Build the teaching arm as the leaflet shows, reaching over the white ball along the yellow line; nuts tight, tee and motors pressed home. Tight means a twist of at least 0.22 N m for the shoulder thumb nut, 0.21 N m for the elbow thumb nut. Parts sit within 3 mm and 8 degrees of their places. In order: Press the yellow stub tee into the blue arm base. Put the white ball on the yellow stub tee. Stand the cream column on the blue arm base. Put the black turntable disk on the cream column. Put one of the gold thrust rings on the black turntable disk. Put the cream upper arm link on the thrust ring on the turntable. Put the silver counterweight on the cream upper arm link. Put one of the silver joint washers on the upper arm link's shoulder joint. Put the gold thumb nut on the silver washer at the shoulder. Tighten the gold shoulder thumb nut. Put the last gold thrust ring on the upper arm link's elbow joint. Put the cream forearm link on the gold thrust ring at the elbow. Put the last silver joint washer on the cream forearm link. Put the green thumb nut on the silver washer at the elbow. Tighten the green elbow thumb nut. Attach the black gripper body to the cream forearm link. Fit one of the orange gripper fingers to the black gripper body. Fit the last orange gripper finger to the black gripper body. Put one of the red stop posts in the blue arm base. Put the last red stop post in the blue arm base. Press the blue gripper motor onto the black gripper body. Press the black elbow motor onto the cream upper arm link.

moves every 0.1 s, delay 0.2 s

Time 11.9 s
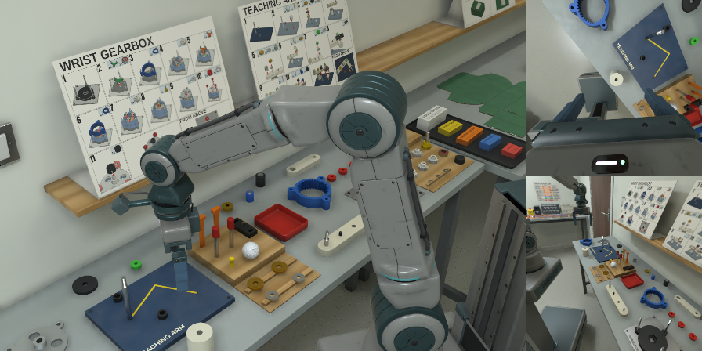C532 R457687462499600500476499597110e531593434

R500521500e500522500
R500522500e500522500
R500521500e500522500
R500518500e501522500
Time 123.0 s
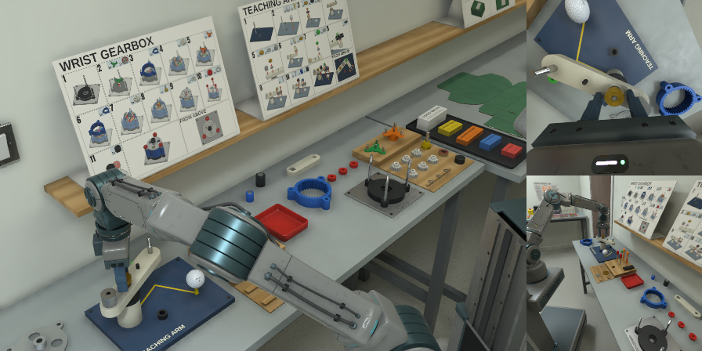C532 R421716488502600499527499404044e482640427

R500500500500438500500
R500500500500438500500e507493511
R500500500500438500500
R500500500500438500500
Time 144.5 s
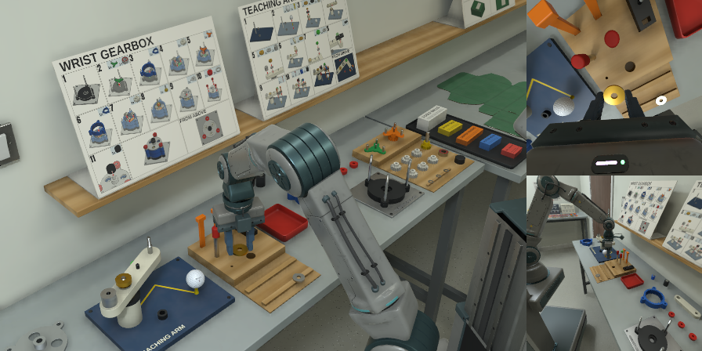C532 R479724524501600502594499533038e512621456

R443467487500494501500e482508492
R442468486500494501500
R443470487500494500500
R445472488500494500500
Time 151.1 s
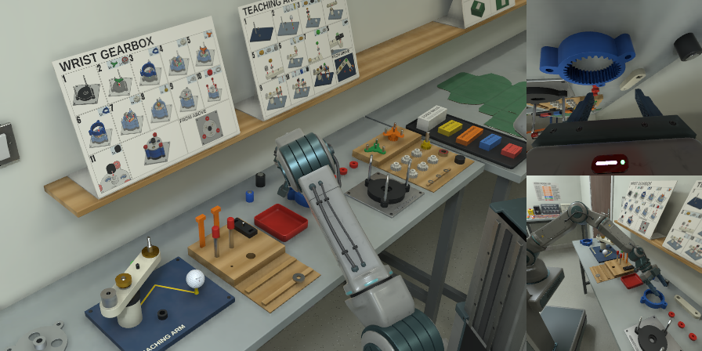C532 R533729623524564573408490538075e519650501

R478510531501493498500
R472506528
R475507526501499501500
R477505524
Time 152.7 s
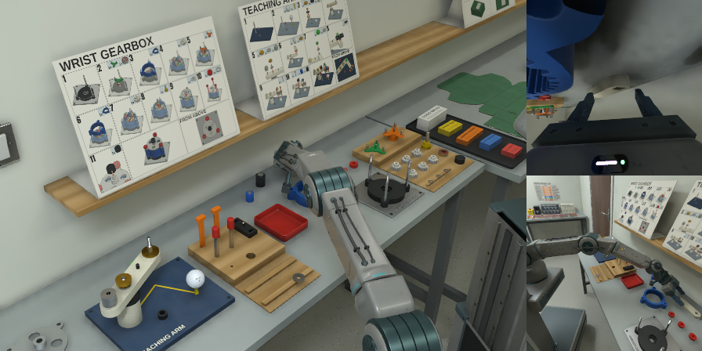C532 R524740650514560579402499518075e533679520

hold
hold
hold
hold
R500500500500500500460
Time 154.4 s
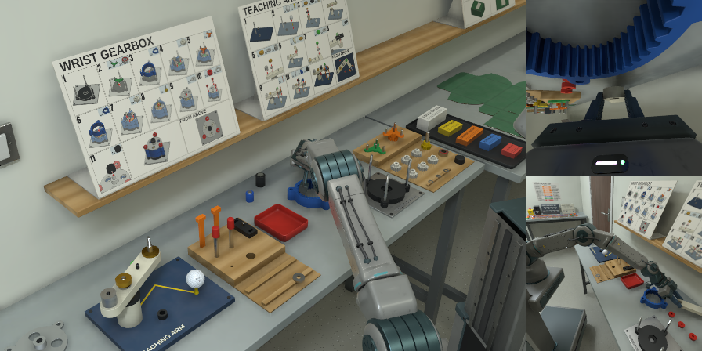C532 R540735645514560579402499518037e537665516

R500482463500490499500
R479479449500485500500
R465482443499483500500e473454460
R458485441499482500500e477460460
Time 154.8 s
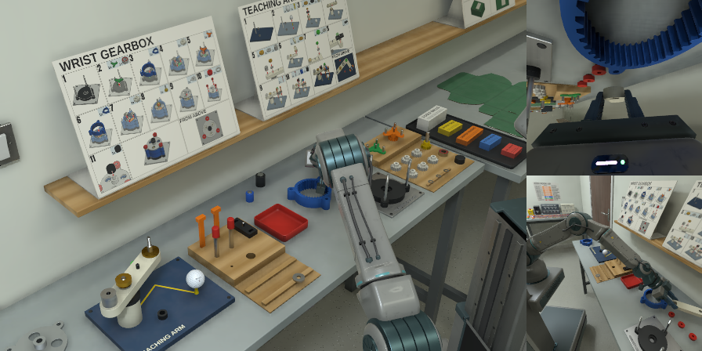C532 R543730634507559580400499509037e537654511

R456486442500481500500e484464461
R455487443500481500500
R455487444500481500500
R454487444499481500500
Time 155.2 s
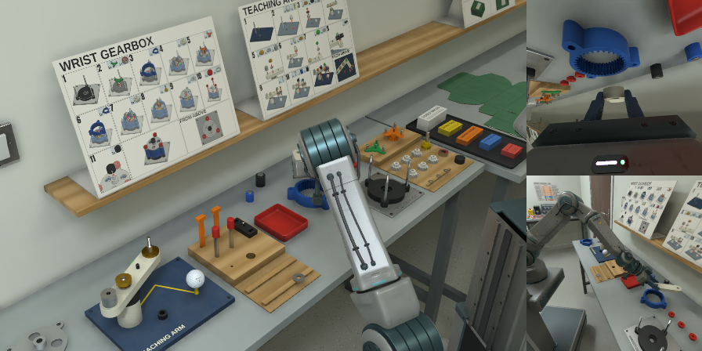C532 R527723611486559579401499484037e526638495

R455487443499481500500
R455487443500481500500
R455487443500480499500
R456486442500480499500e514478468
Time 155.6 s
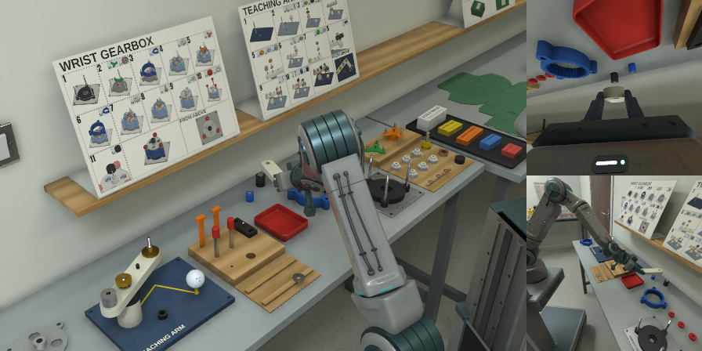C532 R506717586464560572410499456037e526624477

R456483441500480500500e518479468
R455483440500481500500
R455484440500481500500
R456485440500481500500
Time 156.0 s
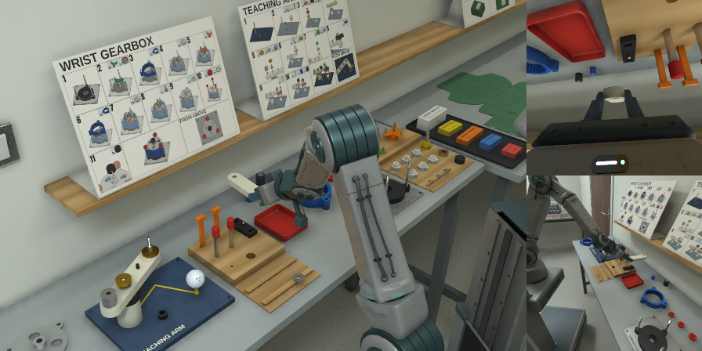C532 R491712565449560562423499436037e530617467

R456484440500480500500
R455484440500480500500
R455486442500480500500
R457487443499481500500
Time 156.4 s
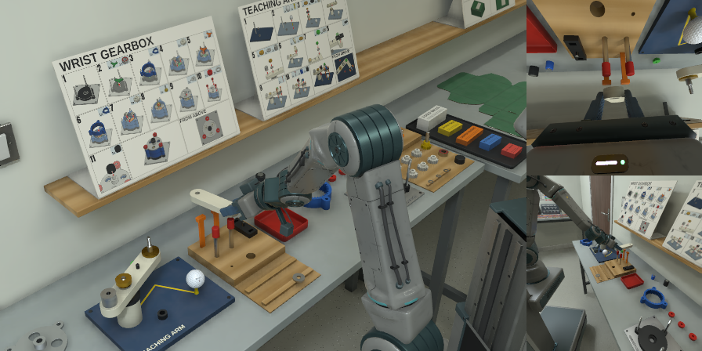C532 R473706541435560546442500419037e536611454

R459488445500482500500
R466490451500484500500
R475496463500487500500
R485499478500492500500
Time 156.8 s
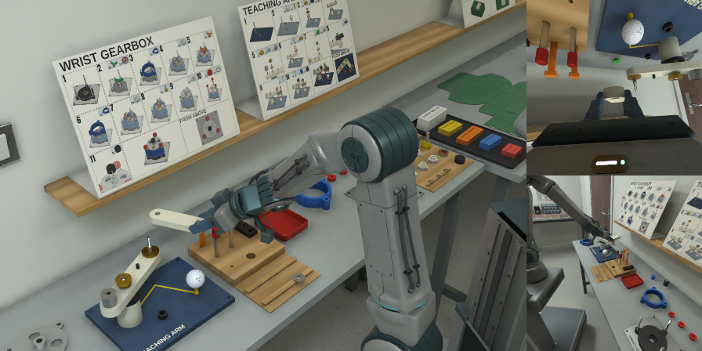C532 R456701518425560528464500407037e539609447

R493500491
hold
R500500500
R500500500
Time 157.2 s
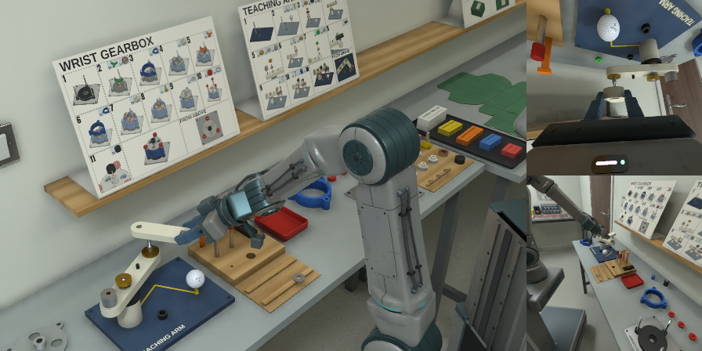C532 R450700510423560521473500404037e539608445

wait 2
R508500499500501501500
R515501497500503501500
R513504498
R506507499
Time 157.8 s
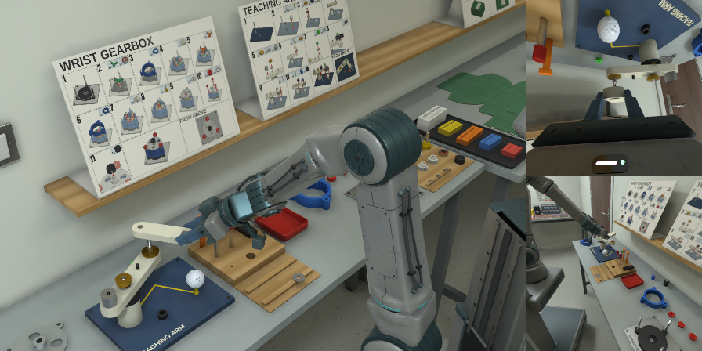C532 R452700510423560522473499404037e540608444

R501512501
R501511501
R500507501500501500500
R500503500
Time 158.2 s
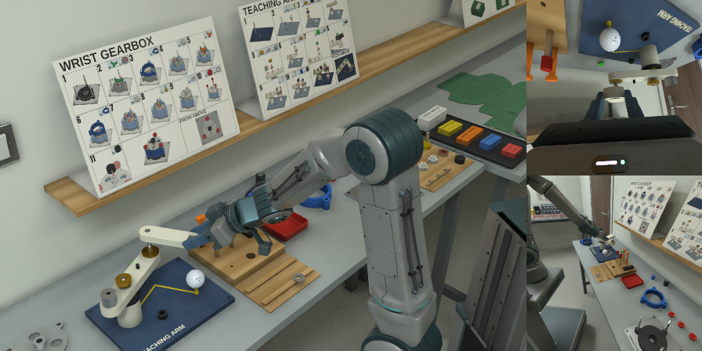C532 R455704510423560523471499404037e540608445

hold
hold
hold
R499510500
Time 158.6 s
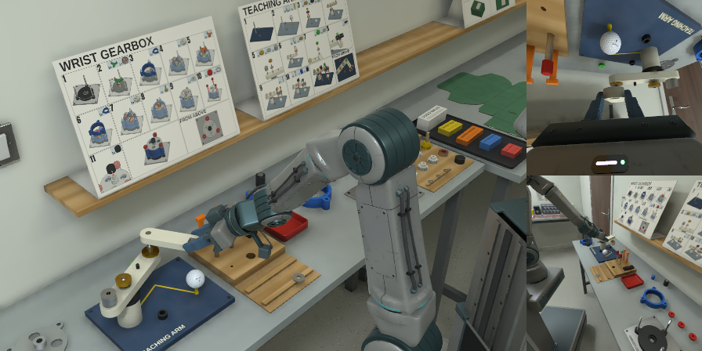C532 R455705510423560524470499405037e539608445

R499520499
R499523499
R500517499
R500511500
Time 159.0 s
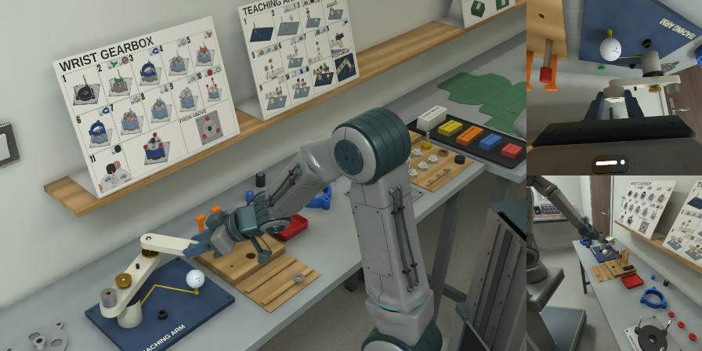C532 R454711509423559523470499404037e535610448

hold
R500499501500500500500
hold
hold
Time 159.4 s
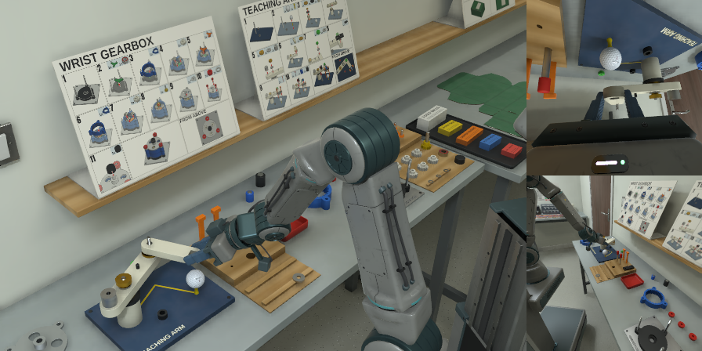C532 R454713509423560523471499404037e533610449

hold
R499498500499500499500
R499498501499500497500
R499498501499500496500
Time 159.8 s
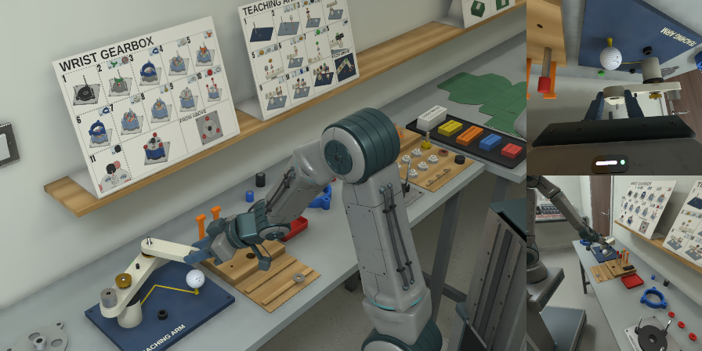C532 R454713509423560523471499404037e533610449

R499499501499501496500
hold
hold
R499500501
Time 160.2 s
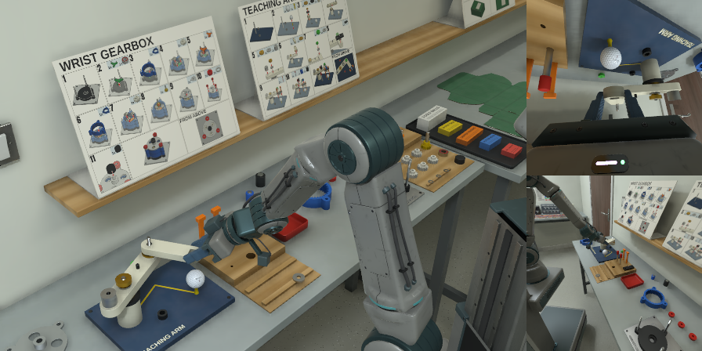C532 R454713509427565522471499404037e534610448

hold
hold
R499500501500500500514
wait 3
R501494500
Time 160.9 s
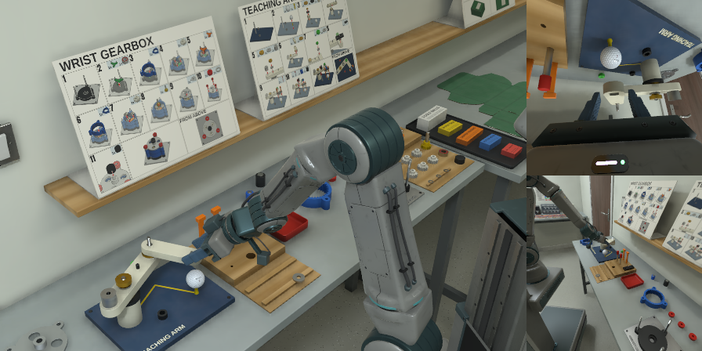C532 R454713509427565521471499404051e534610448

R501483500
R513479502
R534486506
R554497511
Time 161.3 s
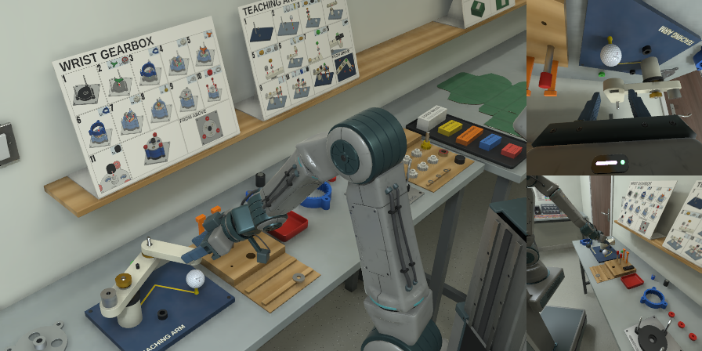C532 R454710510427565521471499404051e536609447

R563503513
R563505512
R560505511
R551506509500500499500
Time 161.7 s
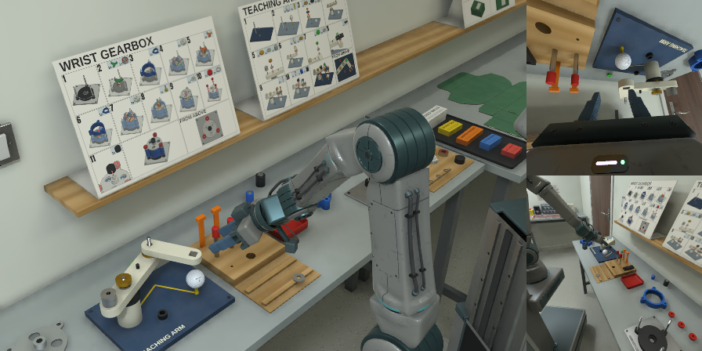C532 R473707513427565522470499404051e545607444

R537508506
R521508503
R509505502
hold
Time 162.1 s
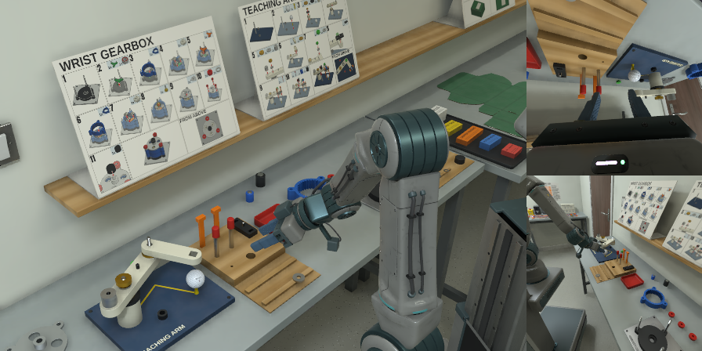C532 R493709516427565522470499404051e550607444

hold
hold
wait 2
R500499501500501501500
R499498505499505502500
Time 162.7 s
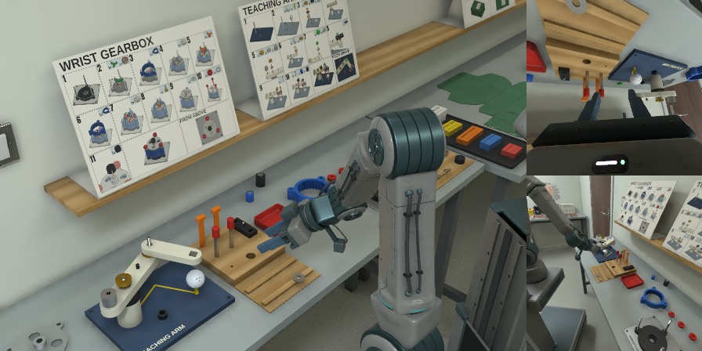C532 R496711517427565522470499404051e549607445

R499495510497510503500
R500493515494515504500
R501490520492521506500
R502488524490526509500
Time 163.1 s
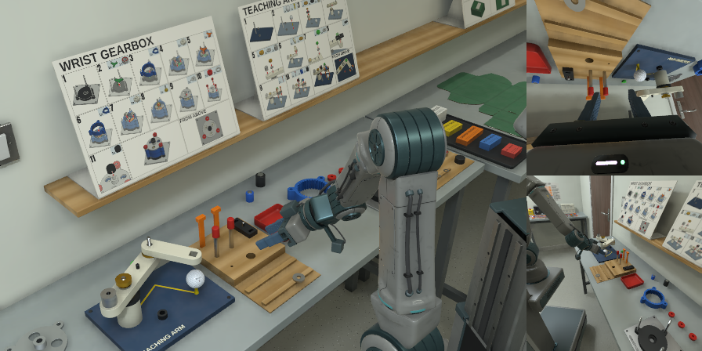C532 R495709519428564527462495408051e550607445

R504485526488531512500
R507484528486535514500
R511484528484538517500
R514485526481540520500
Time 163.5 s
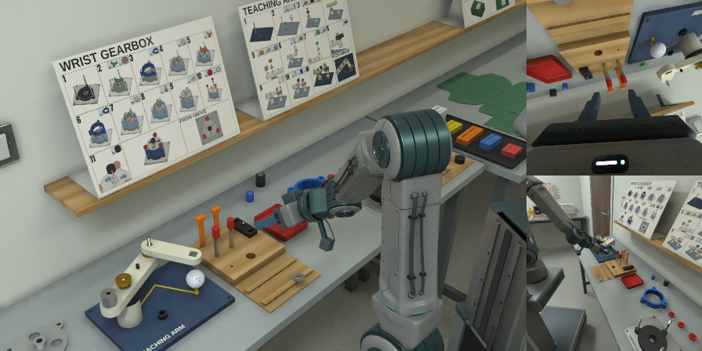C532 R497704529433559544433475430051e551607443

R517487522479542523500
R519490518477545526500
R523499514474548526500
R528510512472548521500
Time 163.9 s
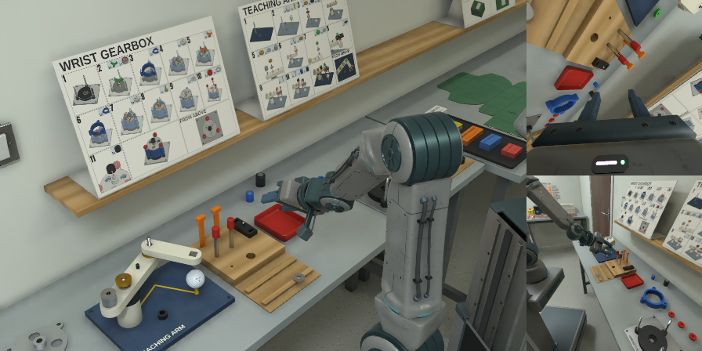C532 R504699539447556563421441486051e553606439

R533520509471547514500
R535523505472546509500
R530521498474545509500
R517517490476546510500e490502514
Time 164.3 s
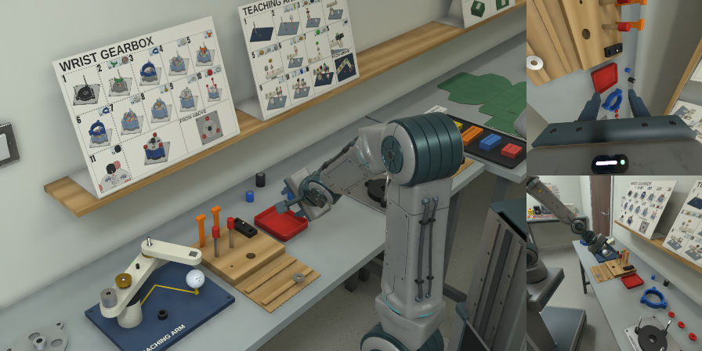C532 R517705543479574564460434563051e552606440

R499515480477546513500
R486514472476548514500
R476513465476544513500
R472509463477537510500
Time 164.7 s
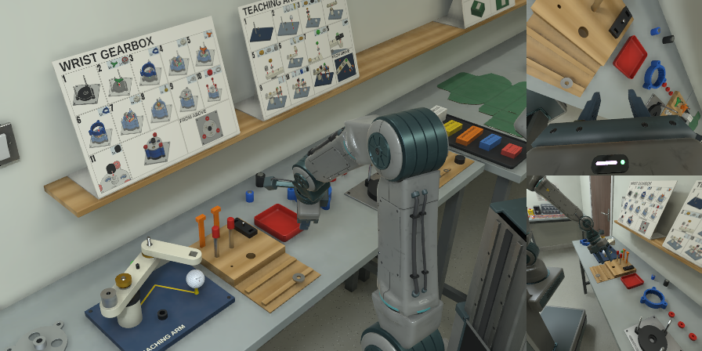C532 R520711537498588547512454588051e549607443

R473506464479531508500
R474503467482526506500e494503510
R477501471484521504500
R483499477487516503500
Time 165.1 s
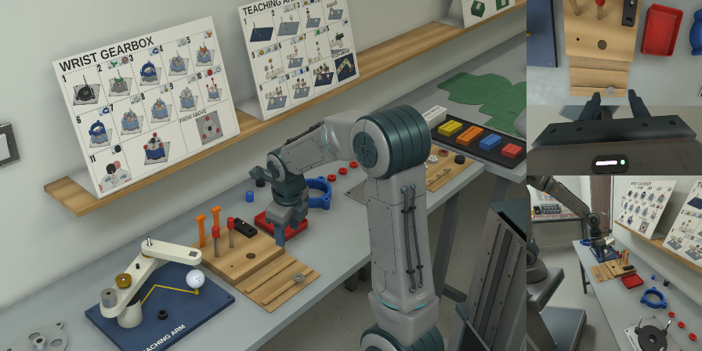C532 R508715520501599515563487576051e544608448

R487499484491511502500
R493499491495506501500
hold
hold
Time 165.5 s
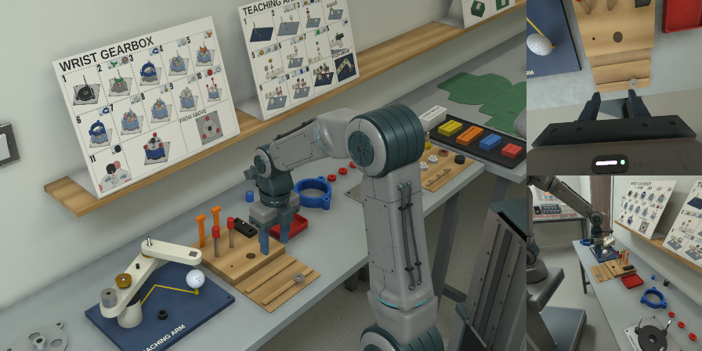C532 R503714513500600502576498565051e543609450

hold
R505502502500499500503
R511507505500498500500
R519520508500497500494
R523533509500497500500
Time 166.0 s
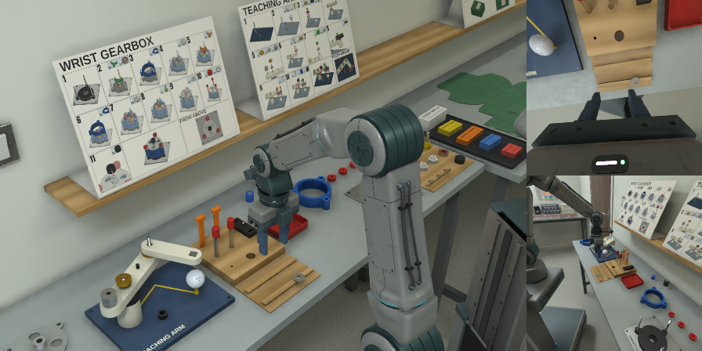C532 R503714513500600501576499565054e542609450

R525541509501497500500
R524540509501497500500
R519533507
R512525505500498500500
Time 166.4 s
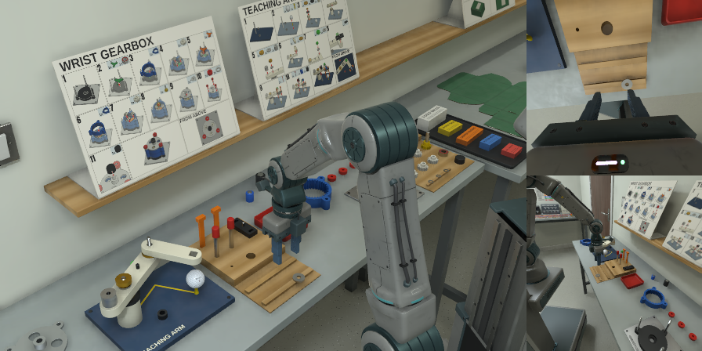C532 R511726517500600501573499568048e541610456

R505513502
hold
R500500500
hold
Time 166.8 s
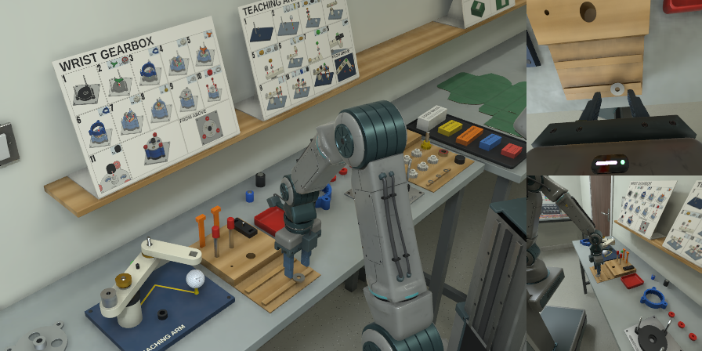C532 R517737519500600502571499570048e539613463

hold
R502506502
R503513504
R503517504
R501515502500501500500
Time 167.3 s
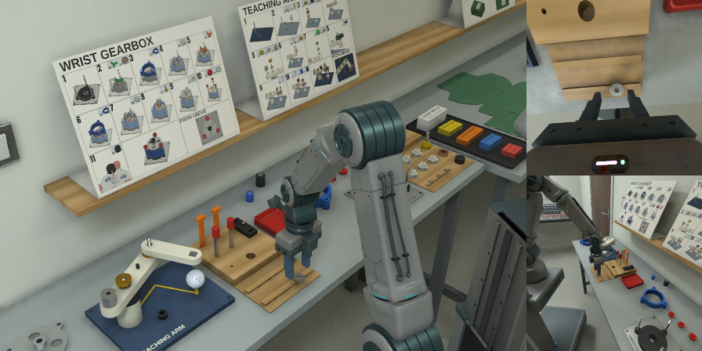C532 R517738519500600502571499570048e539613464

R501509500
R500504500
hold
hold
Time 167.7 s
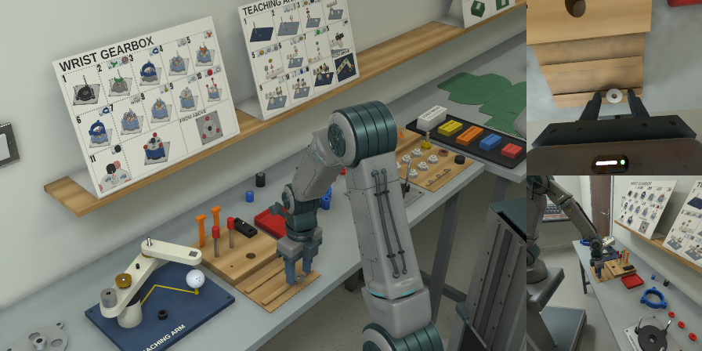C532 R518743520500600502572499570048e537615468

hold
R500499500500500500460
R500500500500500500460
R500500500500500500460
R500500500500500500490
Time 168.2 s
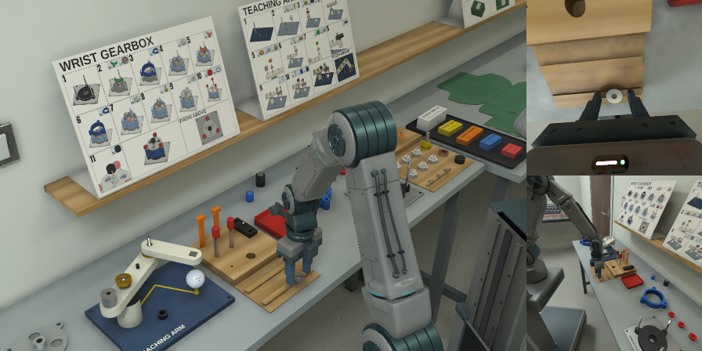C532 R518743520500600502572499570031e537616468

R499495500500499500490
R495487499500499500490
R483479498500498500500
R465475498500497500500
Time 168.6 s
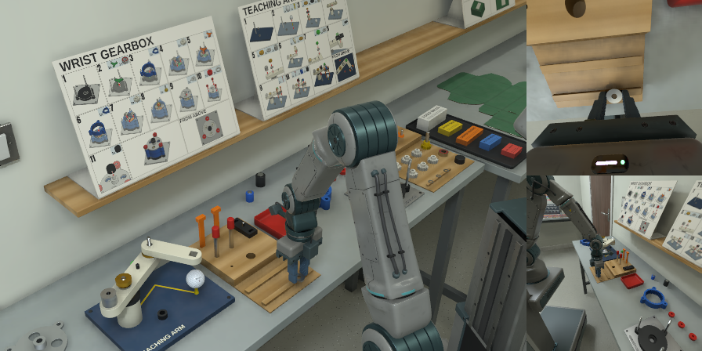C532 R518743520500600502572499570029e537615468

R451474498500496500500
R445473497500495500500
R444470497500495501500
R445467497500495501500e490501497
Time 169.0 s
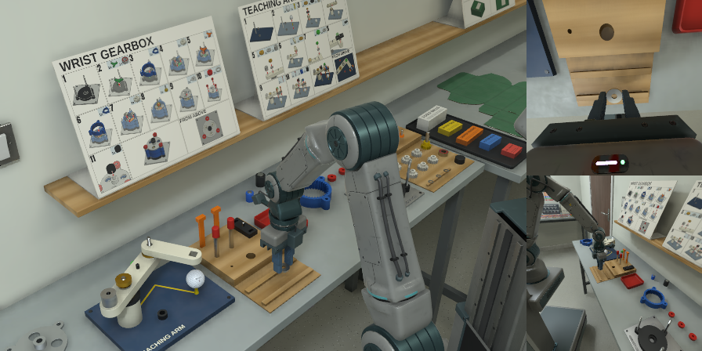C532 R506733520500600502569499573029e535614463

R446465498500495500500e490503500
R447464499500495500500e487504501
R445464498500495500500
R443466497500495500500
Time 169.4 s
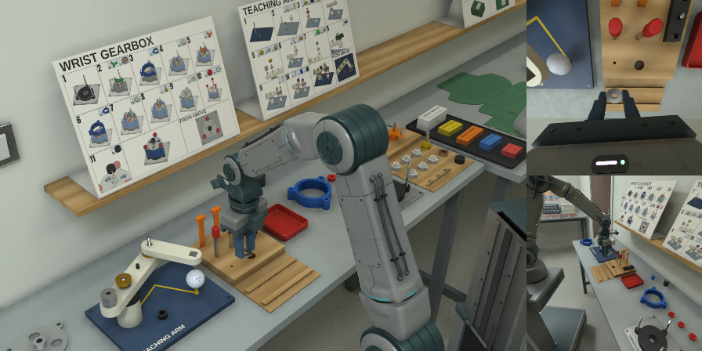C532 R483720519499600502563499577029e531614461

R441473496500495500500
R439480495500495501500
R440486493500495501500
R442490492500495500500
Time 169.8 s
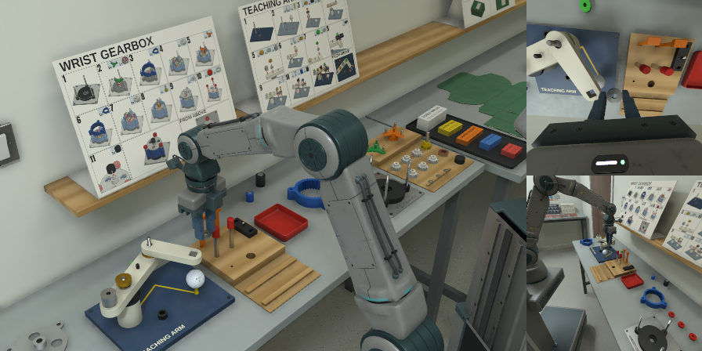C532 R461707518500600502558499581029e522618463

R451495493500496500500
R464501495500497501500
R479503497500498501500
hold
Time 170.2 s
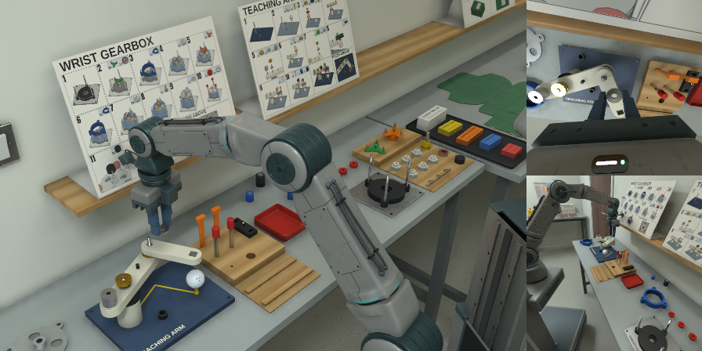C532 R438702515500600502552499585029e508627467

R497500500
hold
hold
hold
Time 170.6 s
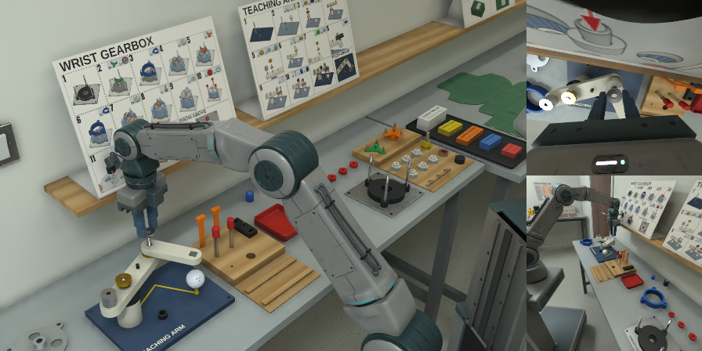C532 R432703515499600502551499586029e505630467

R500505500
R499509500
R499513500
R499512500
hold
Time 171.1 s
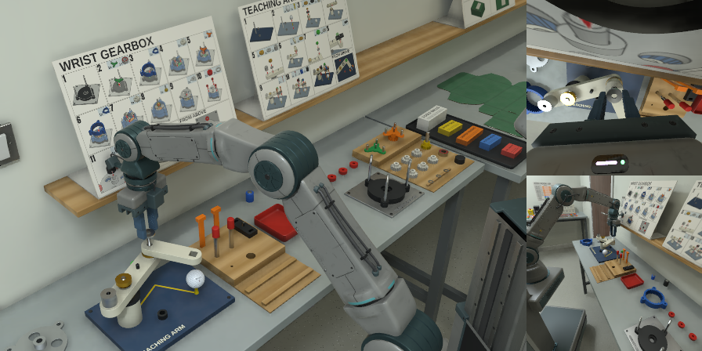C532 R432705515499600501551499586029e504630468

R500503500
hold
hold
hold
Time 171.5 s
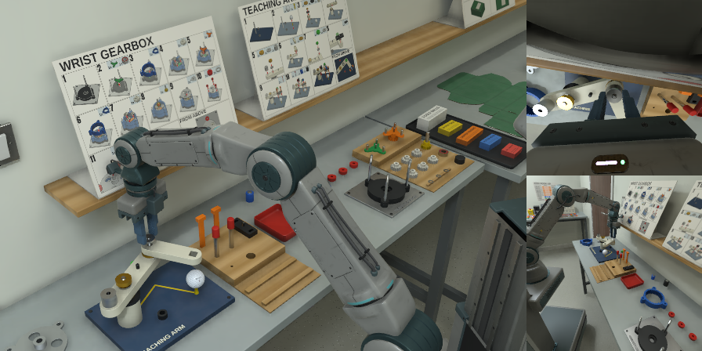C532 R432708515499600502551499586029e504631468

R500506500
R501511500
R501512500
R500507501
hold
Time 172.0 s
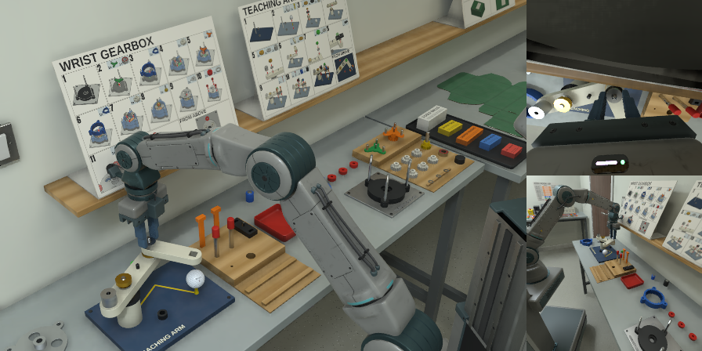C532 R432711515499600501551499586029e504631468

hold
R500501500500500500522
hold
hold
